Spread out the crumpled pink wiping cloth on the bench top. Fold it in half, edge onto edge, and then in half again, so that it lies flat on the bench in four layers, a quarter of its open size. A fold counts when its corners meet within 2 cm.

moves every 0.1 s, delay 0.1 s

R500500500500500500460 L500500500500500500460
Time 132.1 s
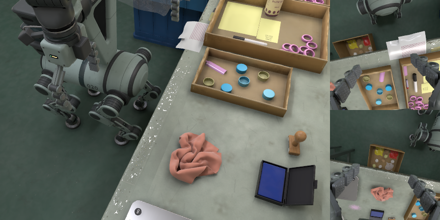C554 R452627358500600500535500594116e454582442 L515643461500600500535500594116e509596545

R507503500500496501460 L500500499498496501460
R516508499499491502460 L500499497495491503460
R528514498498485503500 L500499494492485506500
R537518497498479504500 L500499492490480508500
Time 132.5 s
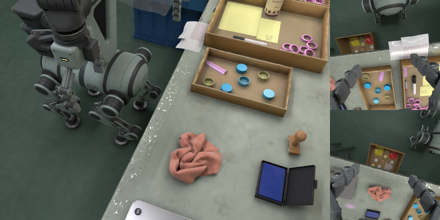C554 R459631358497600498522502598110e458584443 L515643459496600492521508597112e510596548

R542520496497477505460e515510504 L501499492488477509460
R543521497497477505460e514510504 L501499492487476510460
R543520497497476504460e515512503 L500499492487476510460
R543521496497476504462e515513501 L501499491488476509460
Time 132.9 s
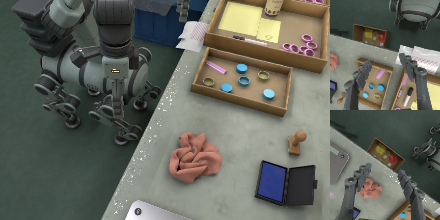C554 R476639357491599493490506599062e463588444 L515643456489596473488525596065e512598555

R543521497497476504500e514513500 L501499491488477509474
R543520497497476504500e514513499 L501500491488477509500e498498522
R543520497497476504500e514514498 L501500491489478512500
R542521497497476504500e513514497 L501500491490480516500
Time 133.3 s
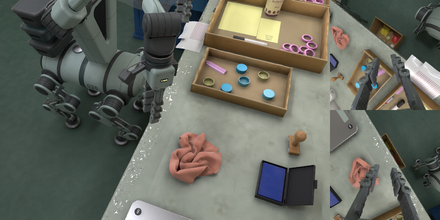C554 R495648356488598485454508588032e470594443 L516643452490587452451537579032e512598564

R543521497497476505500 L502502491490481519500
R543520496497476505500 L502502490490482520500
R543521496498476504500 L502502490491482520500
R543521496498477504500 L502503490491482520500
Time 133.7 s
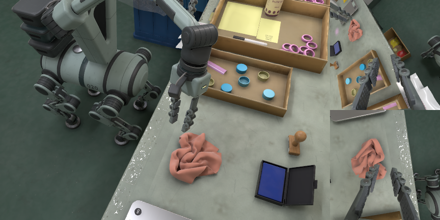C554 R514657354487596477424506565032e476602441 L517643448483575436421528554032e515602571

R543520496497476504500 L501502490490482519500
R543520496497476504500 L502503490490482519500
R537518497498479503500 L502502491492485517500
R528514497498484502500 L502502494494489513500
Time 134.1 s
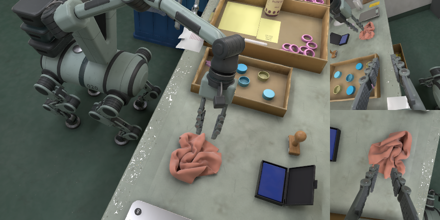C554 R535668353490594469405500530032e482616434 L518645443483557420403506524032e517607576

R516507498498491501500 L501501497496493507500
R506502499
R501500499500499499500
L500500500500500500500
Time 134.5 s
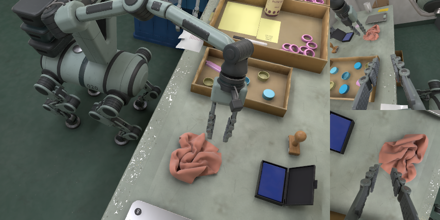C554 R539670353492594466402499522032e483619433 L518645442485553417402500518032e517607577

hold
R500503499504500499500
R501509498509499497500e497509481
R502515496515498494500e493515467
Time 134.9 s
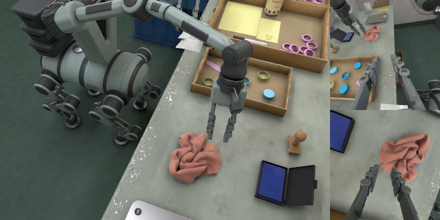C554 R540670353494595471402500521032e483619431 L518645442485553417402500518032e517607577

R504518496520498493500e484527450
R502518496518498494500e482531451
R500519497509498497500e491518477
R500515499e501506498
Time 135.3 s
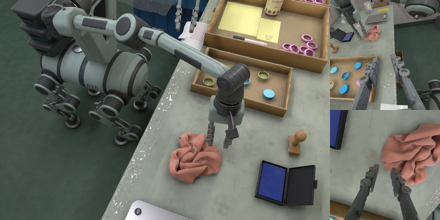C554 R541678351502600495402503518032e478629413 L518645442485553417402500518032e517607577

R500510500501500499500
R500507499
hold
R500503500500500500468 L500500500
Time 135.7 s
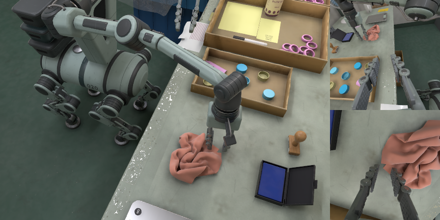C554 R541682351503600496402504518032e478630413 L518645442485553417402500518032e517607577

R500504500
hold
hold
hold
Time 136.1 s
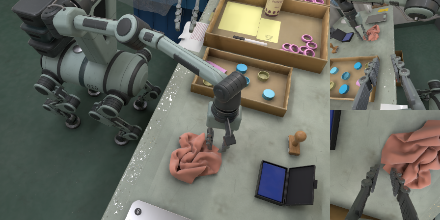C554 R540682351503600496402504518025e479630413 L518645442485553417402500518032e517607577

hold
hold
hold
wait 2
R500498501499500500500
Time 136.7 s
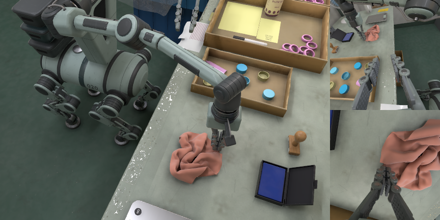C554 R540683351503600496402504518000e479630413 L518645442485553417402500518032e517607577

R499493503498500500500
R498487506497500499500
R497484506497500499500
R497486505498500499500
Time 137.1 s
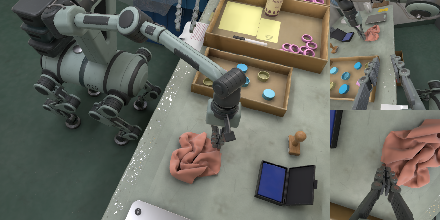C554 R540680352504600494402505518000e480625419 L518645442485553417402500518032e517607577

R498491504
R499496503499500500500
hold
R500500500
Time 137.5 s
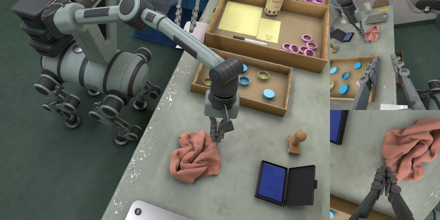C554 R539675354505599491402507518000e481621424 L518645442485553417402500518032e517607577

hold
hold
R499492502
R497482504
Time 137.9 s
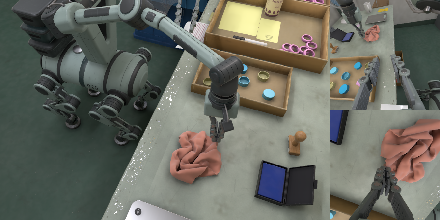C554 R539674354505599491402506518000e481620425 L518645442485553417402500518032e517607577

R496472508
R494467511
R491464516499500500500
R488464520498500499500
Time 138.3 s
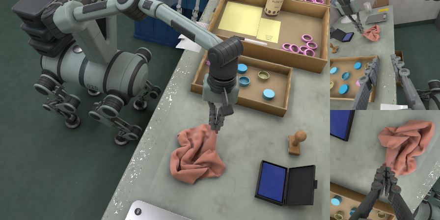C554 R536660359505599490402507518000e479612430 L518645442485553417402500518032e517607577

R487465523497500499500e493470535
R486466524497500500500
R486465525497500500500
R486465524497500499500 L502501499
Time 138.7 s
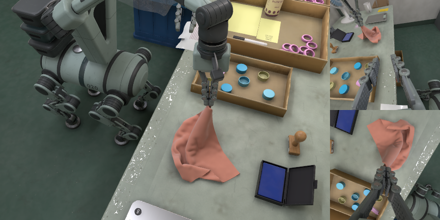C554 R530647369507599486402510517000e476602442 L518645442485553417402500518032e517607577

R486465524498500499500 L507507495499500500500
R486466524498500500500 L513515490498499500500
R487466524497500500500 L520524484498498501500e511514485
R486465525497501500500 L524528481497498501500e513519482
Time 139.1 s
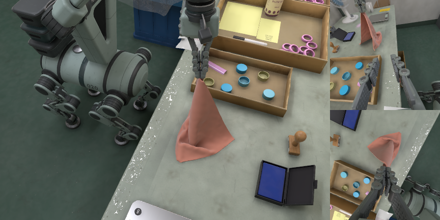C554 R524631379509598482402512517000e472594456 L522649439485552416401500517032e519610575

R486465525498501500500 L521524483497498500500e512520485
R487467524498500499500 L515517488498498500500e509516489
R488473519498500499500 L508508494e504507495
R492481513499500500500 Le501501499
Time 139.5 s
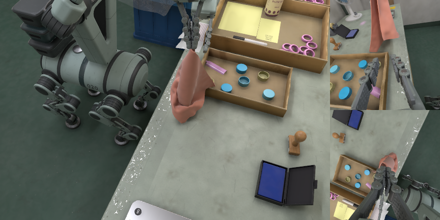C554 R518616390511597477403515517000e466590467 L531659432487549414401500515032e525618569

R497491506
hold
R500500500
hold
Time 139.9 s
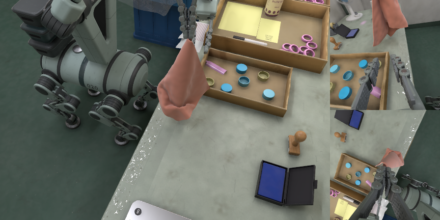C554 R516612392511597477403515517000e464588470 L531659432487549414401500515032e525618568

hold
hold
hold
hold
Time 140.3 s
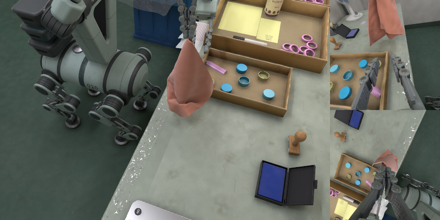C554 R516612392511597477402515517000e464588470 L531659432487549414401500515032e525618568

hold
hold
hold
hold
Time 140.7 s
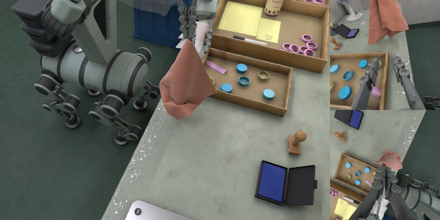C554 R516612392511597477402515517000e464588470 L531659432487549414401500515032e525618568

hold
hold
hold
hold
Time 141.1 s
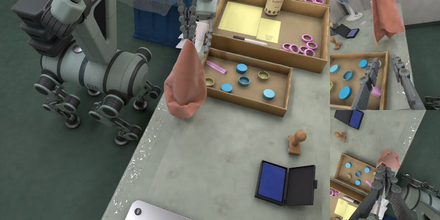C554 R516612392511597477402515517000e464588470 L531659432487549414401500515032e525618568

hold
hold
hold
hold
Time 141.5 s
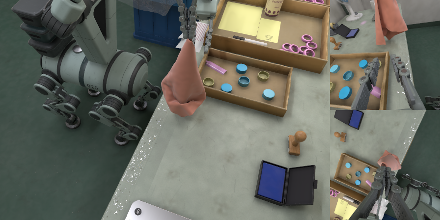C554 R516612392511597477402515517000e464588470 L531659432487549414401500515032e525618568

hold
hold
hold
hold
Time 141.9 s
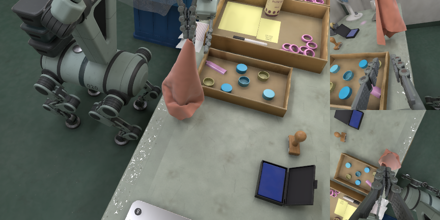C554 R516612392511597477402515517000e464588470 L531659432487549414401500515032e525618568

hold
hold
hold
hold
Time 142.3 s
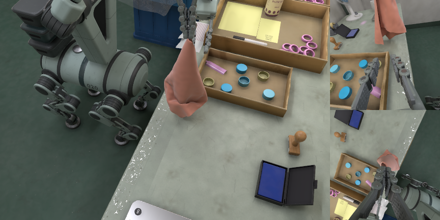C554 R516612392511597477402515517000e464588470 L531659432487549414401500515032e525618568

hold
hold
hold
hold
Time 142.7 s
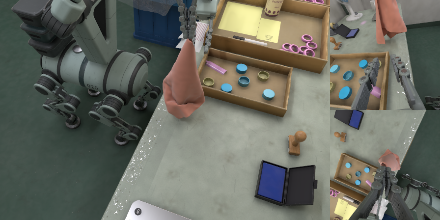C554 R516612392511597477402515517000e464588470 L531659432487549414401500515032e525618568

hold
hold
hold
hold
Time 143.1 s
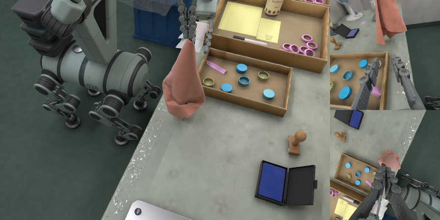C554 R516612392511597477402515517000e464588470 L531659432487549414401500515032e525618568

hold
hold
hold
hold
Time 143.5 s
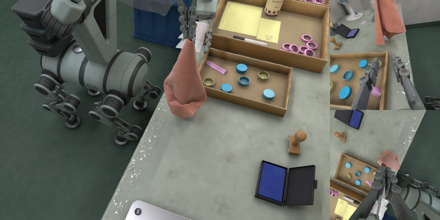C554 R516612392511597477402515517000e464588470 L531659432487549414401500515032e525618568

hold
hold
hold
hold
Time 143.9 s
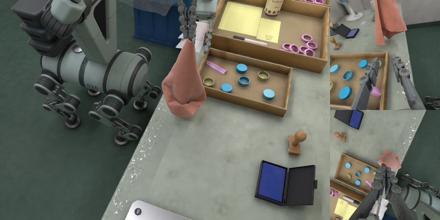C554 R516612392511597477402515517000e464588470 L531659432487549414401500515032e525618568

hold
hold
hold
hold
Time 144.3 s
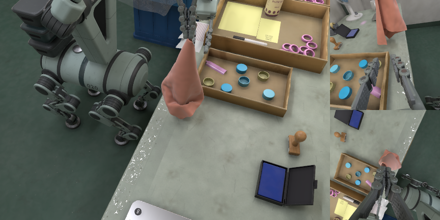C554 R516612392511597477402515517000e464588470 L531659432487549414401500515032e525618568

hold
hold
hold
hold
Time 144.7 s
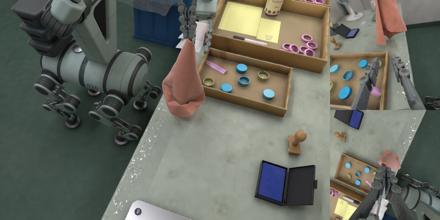C554 R516612392511597477402515517000e464588470 L531659432487549414401500515032e525618568

hold
hold
hold
hold
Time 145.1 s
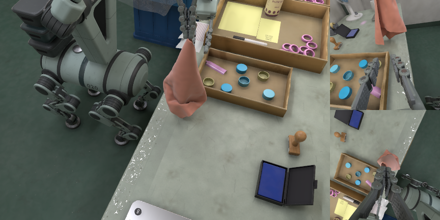C554 R516612392511597477402515517000e464588470 L531659432487549414401500515032e525618568

hold
hold
hold
hold
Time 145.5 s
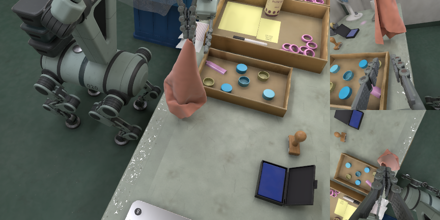C554 R516612392511597477402515517000e464588470 L531659432487549414401500515032e525618568

hold
hold
hold
hold
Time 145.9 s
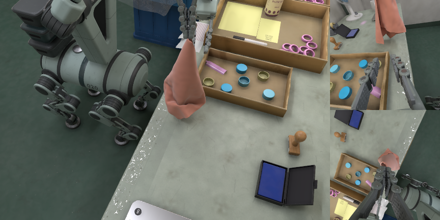C554 R516612392511597477402515517000e464588470 L531659432487549414401500515032e525618568

hold
L498503492500496500504
L494506483500490500500
L490508475501485500500
L489510470501482500500
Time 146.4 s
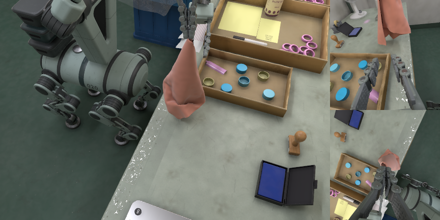C554 R516612392511597477402515517000e464588470 L529661427496549413400500504036e523613564

L489511469501480500500
L491511470501480500500
L493512473501484499500
L494513476501489499500
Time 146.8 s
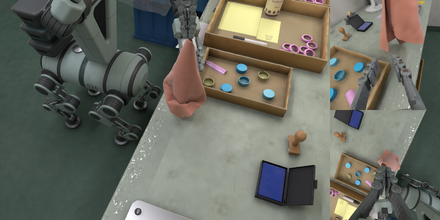C554 R516612392511597477402515517000e465588470 L525666413520550416403499477036e499589537

L496511482
L497508488500498500500
L499504494
hold
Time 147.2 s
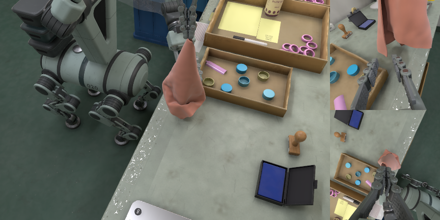C554 R516612392511597477402515517000e464588470 L523670406526550418405500470036e487587521

L499500500
hold
hold
hold
hold
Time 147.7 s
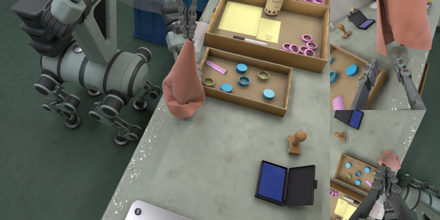C554 R516612392511597477402515517000e464588470 L523670406526550418405500470036e486587520

hold
hold
hold
hold
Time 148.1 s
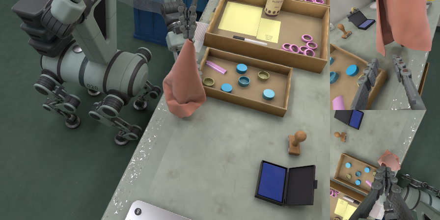C554 R516612392511597477402515517000e464588470 L523670406526550418405500470036e486587520

hold
hold
hold
hold
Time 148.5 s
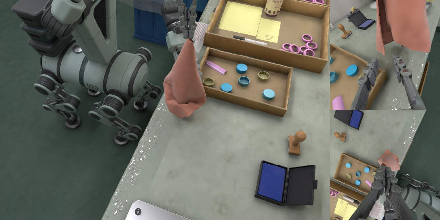C554 R516612392511597477402515517000e464588470 L523670406526550418405500470036e486587520

hold
hold
hold
hold
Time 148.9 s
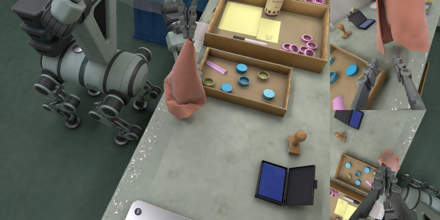C554 R516612392511597477402515517000e464588470 L523670406526550418405500470036e486587520

L504504493
L507507485
L507507482
L505505482
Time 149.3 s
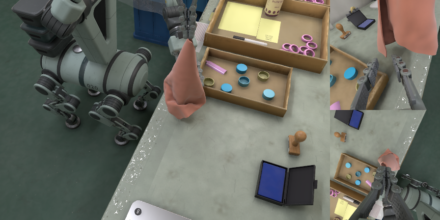C554 R516612392511597477402515517000e464588470 L525672401526550418405500470036e488590518

L504504485
L503504489
L502501495
L501500499500500500464
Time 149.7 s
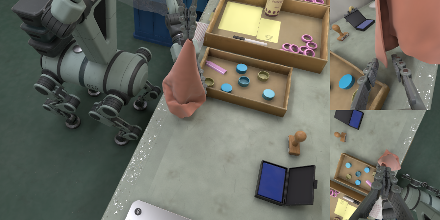C554 R516612392511597477402515517000e464588470 L527674396526550418405500470036e489594513

L501500499
L500501498
L500501499
hold
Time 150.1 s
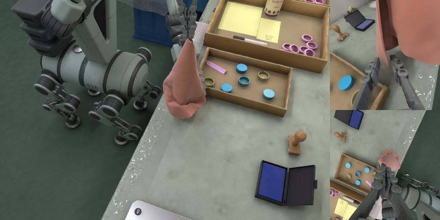C554 R516612392511597477402515517000e464588470 L527674395526551418405500470022e489595512

hold
hold
hold
hold
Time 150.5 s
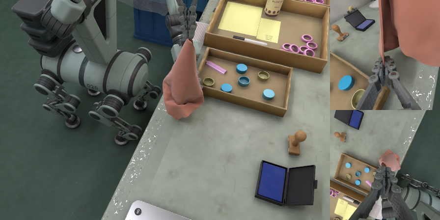C554 R516612392511597477402515517000e464588470 L527674395526550418405500470002e489595512

hold
hold
hold
hold
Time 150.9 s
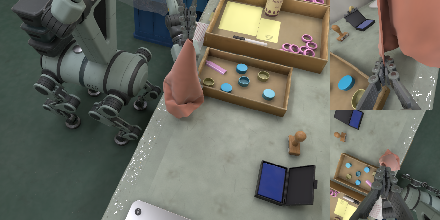C554 R516612392511597477402515517000e464588470 L527674395526550418405500470002e489595512

hold
hold
hold
hold
